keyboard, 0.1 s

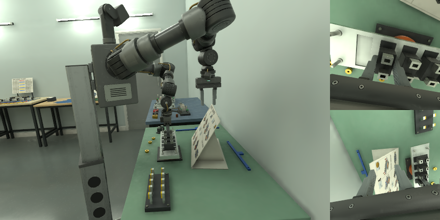R 196 190 903, 0 100 0, -100 0 0, 44. L -6 432 1177, 0 100 0, 1 0 -100, 35. Base. Camera 552, -1 23 97, 100 6 0

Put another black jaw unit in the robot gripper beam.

L> f2 x35
